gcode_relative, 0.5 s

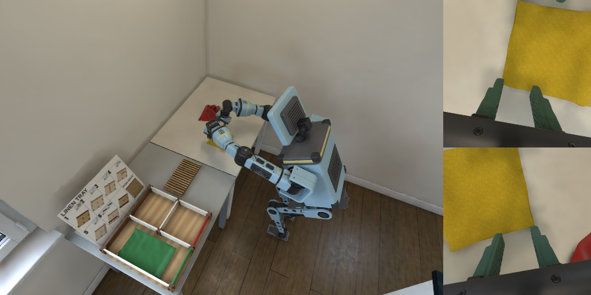R 728 -84 870, 17 12 -98, 98 0 17, 39. L 732 53 868, 17 -26 -95, -98 0 -17, 39. Base. Camera 174 1105 2191, 26 -59 -77, -89 -45 4

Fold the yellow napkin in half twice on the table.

T1 G91 G1 X-23.2 Y5.1 Z-0.6 A-1.7 B3.6 C-16.5 S52.8
T2 G91 G1 X-44.1 Y42.1 Z9.2
